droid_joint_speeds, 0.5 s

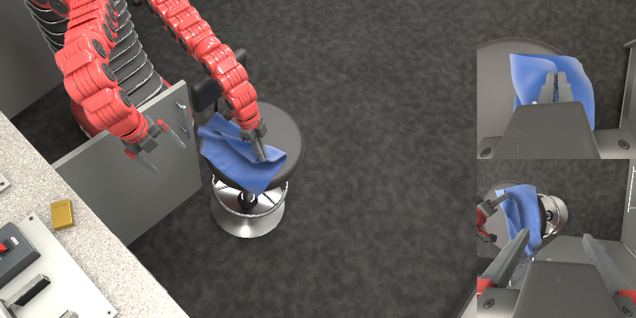R joints -26 36 28 4 7 -37 -18, 715 -249 880, 23 28 -93, -12 -94 -31, 80. L joints -29 26 10 3 -1 -21 26, 815 23 659, 46 0 -89, 23 -97 12, 4. Torso joints 476. Camera 1154 -474 1716, -32 36 -88, 72 69 2

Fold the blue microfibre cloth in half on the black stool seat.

[0.00, 0.00, 0.00, 0.00, 0.00, 0.00, 0.00, 0.00, -0.04, -0.06, -0.04, -0.02, 0.03, 0.19, 0.24, 0.63, 0.000]
